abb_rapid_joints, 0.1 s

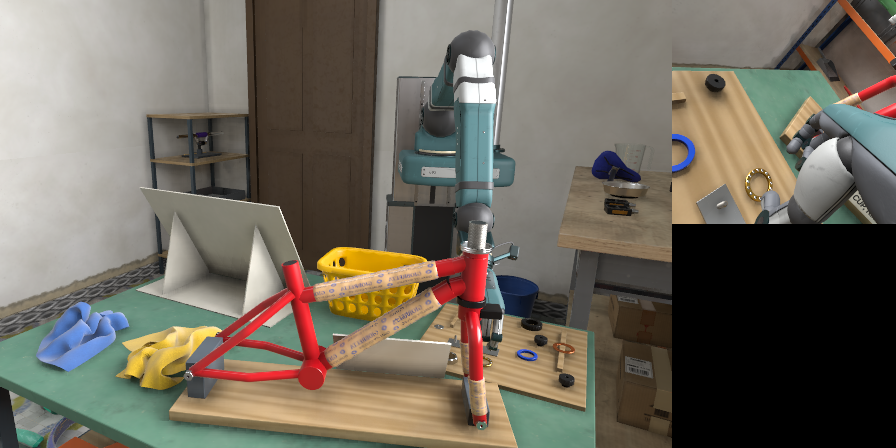R joints -1 60 101 -18 0, 634 25 793, -1 0 -100, 100 1 -1, 31, tips 16 14 110, 16 77 109, 6 44 74. Torso joints 702. Base. Camera 1470 -212 1234, -97 -6 -26, -6 100 2
MoveAbsJ [-0.9,59.7,101.3,-17.6,0.2], vmax, fine, tool0;
g_MoveTo 31.2;
Set_thumb [16.2,14.4,110.0];
Set_index [16.1,77.4,108.8];
Set_middle [5.9,43.9,74.4];
Set_torso [702.1];
Set_base [0.0,0.0,0.0];

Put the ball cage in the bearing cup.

g_MoveTo 27.9;
Set_thumb [15.9,16.6,107.8];
Set_index [16.1,77.1,107.6];
Set_middle [5.9,43.9,74.3];
